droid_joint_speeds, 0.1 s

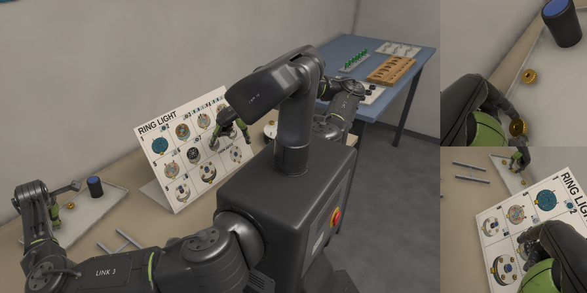R joints 89 85 -66 137 101 -68 10, 328 -230 1040, 0 2 -100, 71 71 1, 72, tips 15 -12 123, 15 105 124, 7 44 75, -10 40 67, -21 39 59. L joints 68 32 -63 61 68 -57 -2, 667 214 864, 0 0 -100, -90 43 0, 11, tips 15 -28 124, 15 -62 126, 7 -44 65, -10 -41 58, -21 -41 52. Torso joints 388. Base. Camera -187 491 1614, 51 -66 -55, -80 -60 -2

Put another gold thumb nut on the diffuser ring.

[0.00, 0.00, 0.00, 0.00, 0.00, 0.00, 0.00, 0.25, 0.000, 0.000, 0.000, 0.000, 0.000, 0.000, 0.000, 0.000, 0.000, 0.000, 0.000, 0.000, 0.000, 0.000, 0.000, 0.05, 0.03, 0.02, 0.08, 0.00, -0.08, 0.05, 1.00, 0.000, 0.000, 0.000, 0.000, 0.000, 0.000, 0.000, 0.000, 0.000, 0.000, 0.000, 0.000, 0.000, 0.000, 0.000, 0.000, 0.000, 0.000, 0.00]
